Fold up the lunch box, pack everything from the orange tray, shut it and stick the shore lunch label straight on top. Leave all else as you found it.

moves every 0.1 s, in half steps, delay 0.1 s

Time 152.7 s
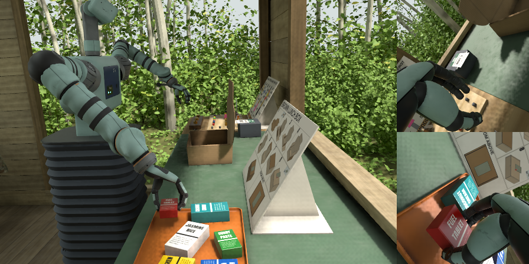C514 R478594437501597475600500505040t513513604i518564605m504565605e401501461 L475567700515599493413517547032t513483605i517438606m504438605e389484724

R507472545501486501500
R518490574503478500500
R524494595501472499500
R526494603500470500500e518500502
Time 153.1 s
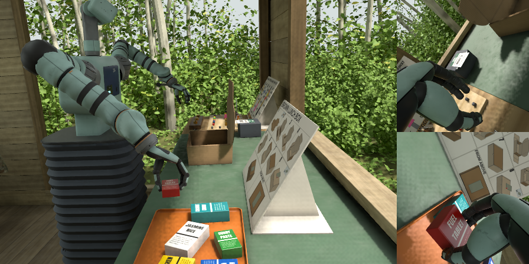C514 R480586447503597475599500514040t513513604i518564605m504565605e398496462 L475567700515599493413517547032t513483605i517438606m504438605e389484724

R523496605500468500500
R523496605500468500500
R523496605501468501500
R520496602503470500500
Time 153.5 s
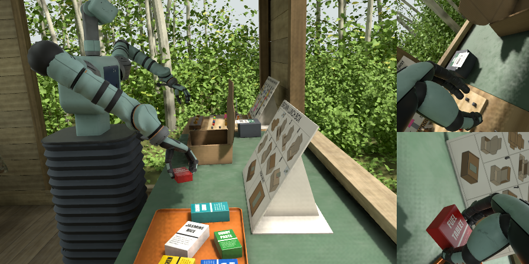C514 R487586473510597476592501540040t513513604i518564605m504565605e405498462 L475567700515599493413517547032t513483605i517438606m504438605e389484724

R519496601501472499500
R521494601501470499500
R523492600501470499500
R521492598500470500500e558512517
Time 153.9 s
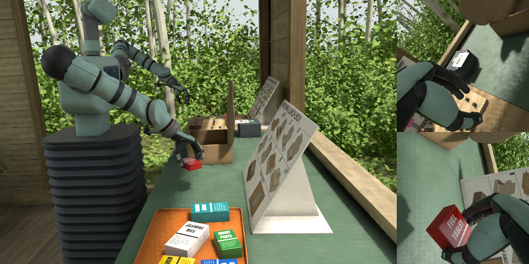C514 R492585493514597479582500557040t513513604i518564605m504565605e411500463 L475567700515599493413517547032t513483605i517438606m504438605e389484724

R523492597500470500500e562506521
R521490595501470499500e560508523
R517492597503468500500t503520496i499487498m500493499
R517492597501468501500
